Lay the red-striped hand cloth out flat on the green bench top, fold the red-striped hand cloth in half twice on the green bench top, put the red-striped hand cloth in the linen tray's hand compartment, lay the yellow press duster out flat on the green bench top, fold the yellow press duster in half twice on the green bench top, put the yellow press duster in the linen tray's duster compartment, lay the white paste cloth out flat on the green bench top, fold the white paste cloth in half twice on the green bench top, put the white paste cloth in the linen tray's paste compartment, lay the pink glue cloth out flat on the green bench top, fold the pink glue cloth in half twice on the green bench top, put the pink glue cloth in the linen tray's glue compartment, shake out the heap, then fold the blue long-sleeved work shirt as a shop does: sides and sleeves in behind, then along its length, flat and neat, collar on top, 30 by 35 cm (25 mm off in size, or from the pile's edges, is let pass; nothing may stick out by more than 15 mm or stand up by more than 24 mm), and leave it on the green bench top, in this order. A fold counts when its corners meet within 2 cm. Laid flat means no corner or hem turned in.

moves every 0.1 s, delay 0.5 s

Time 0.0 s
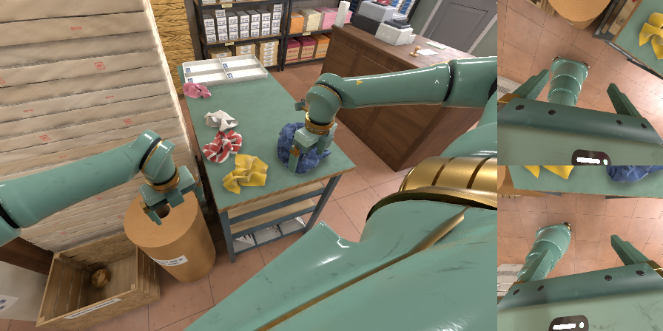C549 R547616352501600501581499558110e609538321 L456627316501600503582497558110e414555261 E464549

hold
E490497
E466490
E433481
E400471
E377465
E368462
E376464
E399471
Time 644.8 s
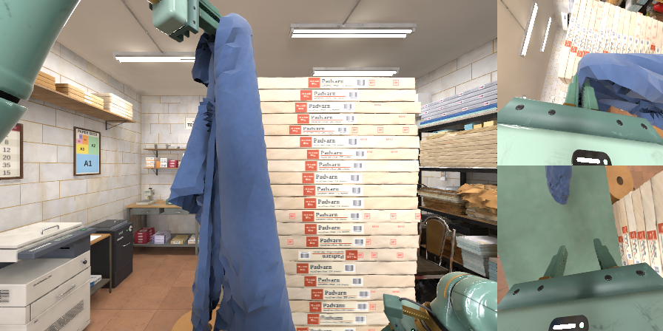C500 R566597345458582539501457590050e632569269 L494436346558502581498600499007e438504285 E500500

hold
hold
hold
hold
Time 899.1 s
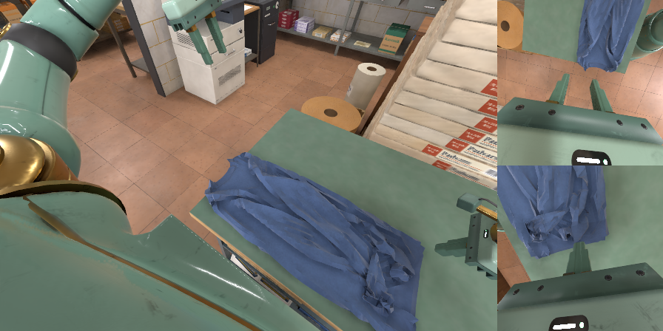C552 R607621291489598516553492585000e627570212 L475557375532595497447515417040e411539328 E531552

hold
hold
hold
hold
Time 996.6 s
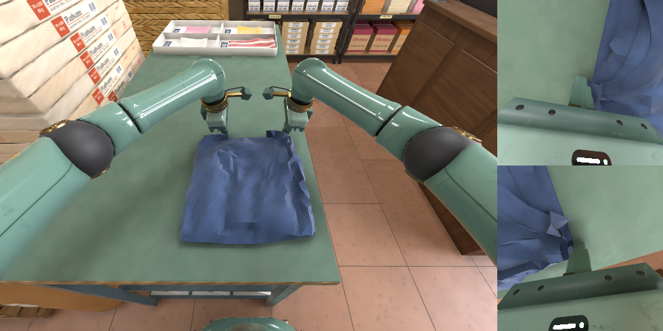C552 R534615371490597520501480598000e580562301 L486615373511598517498517401000e438560303 E500552

R500499495 L500499496
hold
hold
hold
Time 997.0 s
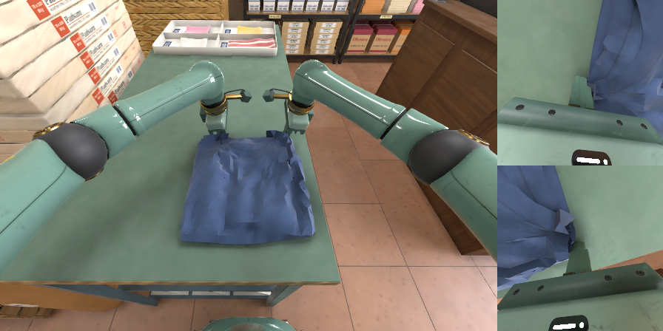C552 R534615368490597520501480598000e583563300 L486615370511598517498517401000e434561302 E500552

hold
R500498503 L500498503
R500498507 L500498506
R500498509 L500498508
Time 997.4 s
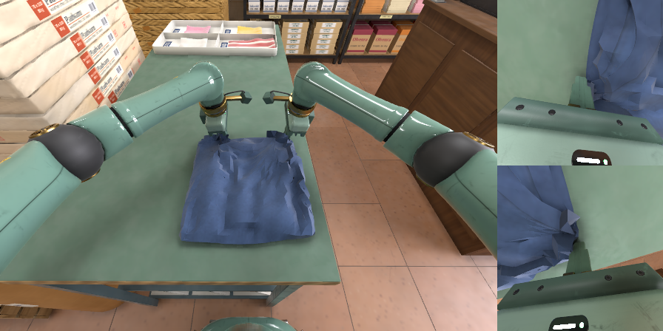C552 R534615366490597520501480598000e584563299 L486615369511598516498517401000e433561302 E500552

R500498509 L500498508
R499498509 L501497509
R500498508 L500497509
R500497508 L500498509
R500497509 L500498508
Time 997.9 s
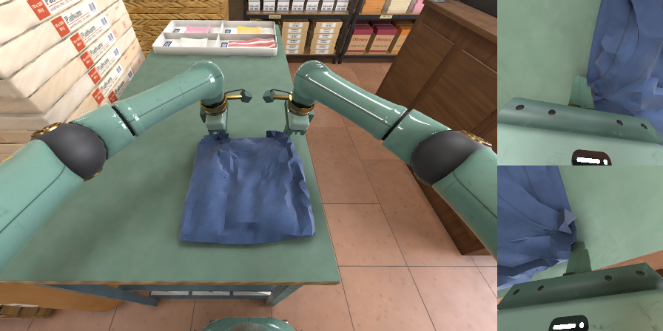C552 R534615368489597520501480598000e583563300 L486615370511598516498517401000e435561302 E500552

R500498509 L500498509
R500498508 L500498509
R500498505 L500498505
hold
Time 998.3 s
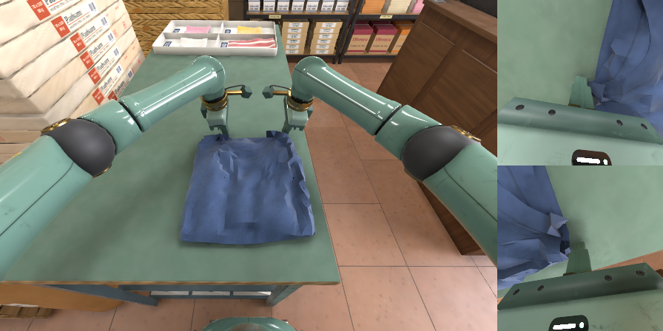C552 R533614372489597520501480598000e579561301 L486614374511598516498516401000e439559303 E500552

L499499500
hold
hold
R500485500 L501484499
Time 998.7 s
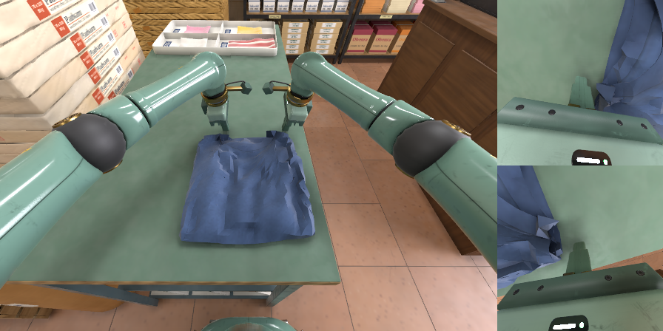C552 R534614376489597520501480598000e574559303 L486614378511598516498516401000e445557304 E500552

R500471500 L500469499
R501463499 L499462499e492481505
R502464498 L499465499
R501464499 L500465500
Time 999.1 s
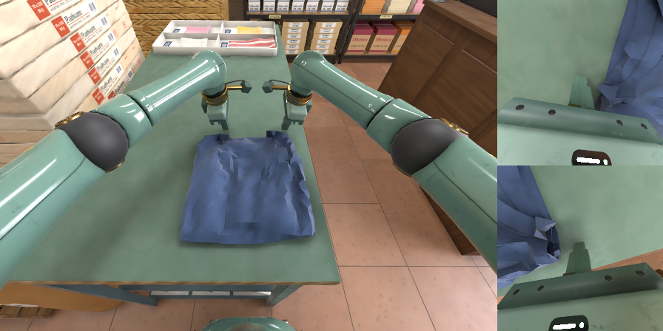C552 R534613376489597520501480598000e574559303 L486614379511598516498517401000e445557304 E500552

R500463497500500500516e505479502 L499465497499500499516
R503467485499500500500 L491468484498500500500
R507471472497500499532 L482473472497500502529
R508475466496500498500 L479475466497500502500
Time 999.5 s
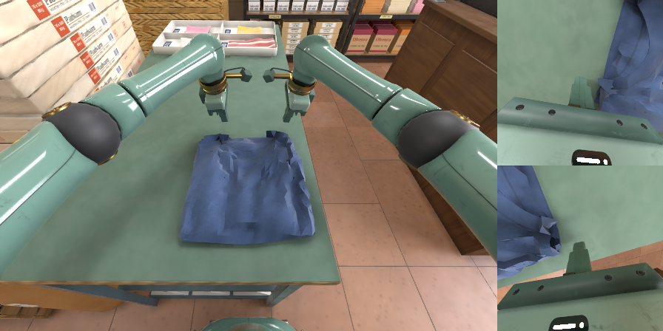C552 R534601376489597520501480598000e576553304 L486601379511598517498517401000e442550305 E500552

R509475465496500498516 L479475465496500502516
R510475465496500498500 L479475465496500502500
R510475465495500498516 L479475465495499502516
R509475465495500498500 L479476465495499502500
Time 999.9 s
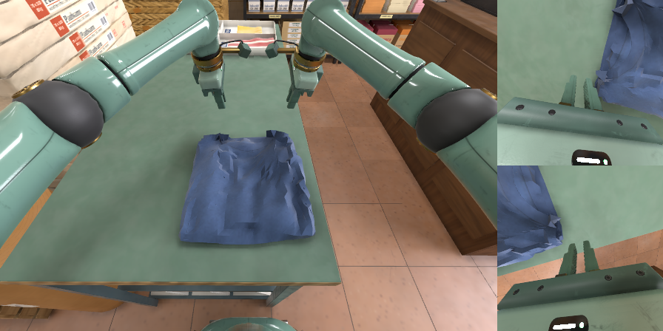C552 R535587372490598520501480598030e583547303 L484587375511598515498515401030e434545305 E500552

R509474464495500498516 L478476465495500502516
R509475463496500498500 L478475465496500502500
R509478464496500498507 L479474465496500502507
R513482468496500498500 L479478467496500502500
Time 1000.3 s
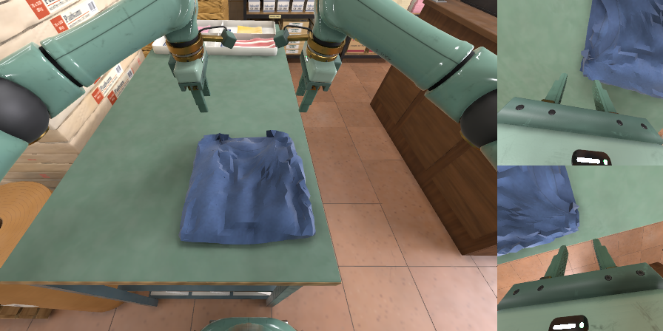C552 R538577360492598516501484599048e591542301 L476578362508599512498512401048e422541303 E500552

R518485472496500498508 L480483470496500502508
R520486473496501499500 L481485472496500501500
R521485473496501499507 L481485472496500501507
R521483472497500499500 L480484472496500501500
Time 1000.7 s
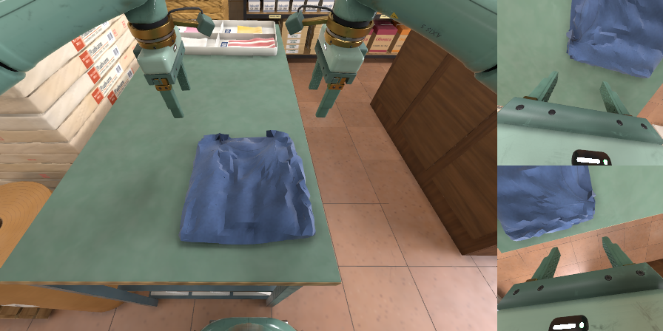C552 R542567345495599511501489599080e600533297 L467568348506600507499507400080e409533297 E500552

R521483472497500499508 L480484473497500501508
R522484472497500499500 L480485473497500502500
R521485474497500499500 L481486475497500502500
R513491483497500499500 L488491484
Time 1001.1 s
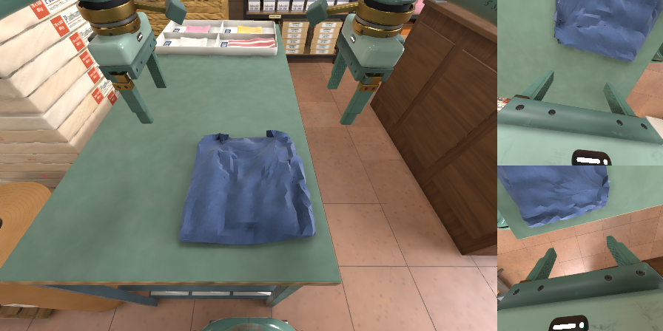C552 R550559331497600506501494600102e611525290 L457559333504600503498503400102e397524289 E500552

L495497494
R500500500
hold
hold
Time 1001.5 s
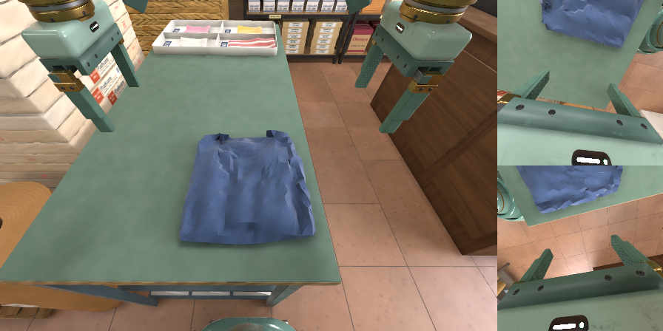C552 R558553321499600504501496600110e617520283 L450553323502600500498500400110e392520282 E500552

hold
hold
hold
hold
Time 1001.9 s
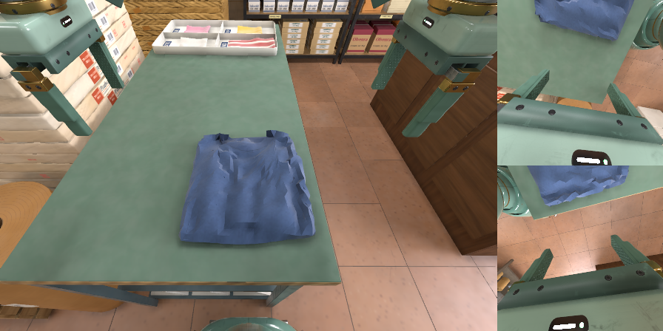C552 R561551317499600501501499600110e620518280 L447551319501600498498498400110e389518279 E500552

hold
hold
hold
hold
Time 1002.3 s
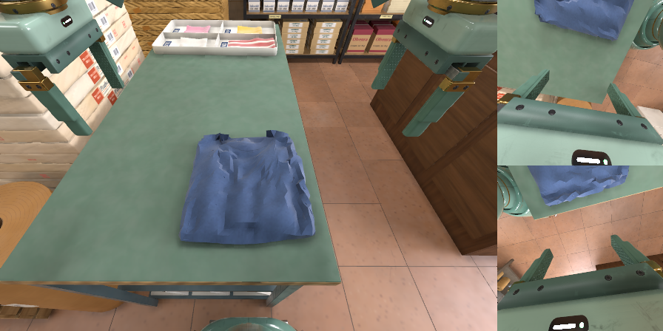C552 R561551317499600501501499600110e620518280 L447551319501600498498498400110e389518279 E500552

hold
hold
hold
hold
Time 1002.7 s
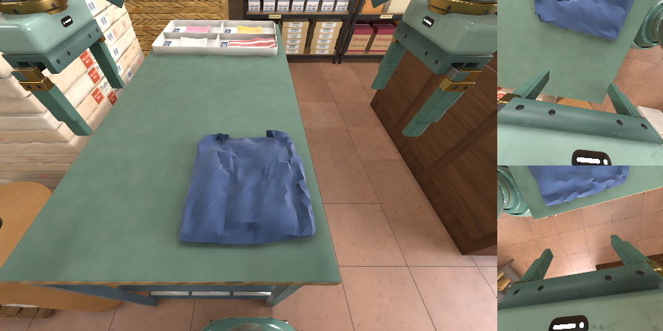C552 R561551317499600501501499600110e620518280 L447551319501600498498498400110e389518279 E500552

hold
hold
hold
hold
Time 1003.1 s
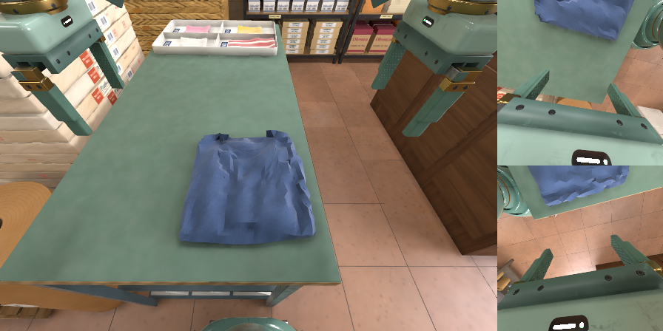C552 R561551317499600501501499600110e620518280 L447551319501600498498498400110e389518279 E500552

done
